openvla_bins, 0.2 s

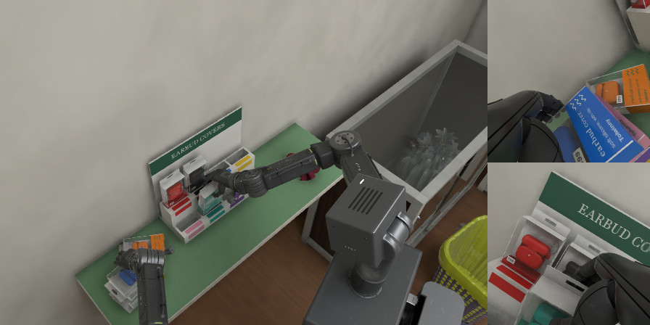R -110 91 1478, -42 54 73, -65 -74 17, 27, tips 12 17 105, 17 56 105, 3 56 105, -10 56 102, -23 57 92. L -322 321 1344, -5 67 75, 75 51 -41, 81, tips 13 17 99, 18 -94 101, 3 -95 102, -11 -95 99, -24 -93 82. Base. Camera 2207, 3 -65 -76

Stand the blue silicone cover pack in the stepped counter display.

127 130 131 121 129 126 37 128 128 128 128 129 129 128 128 128 128 128 128 128 128 128 128 128 128 128 128 128 255 128 128 128 128 130 129 128 131 129 128 130 129 128 131 130 128 128 128
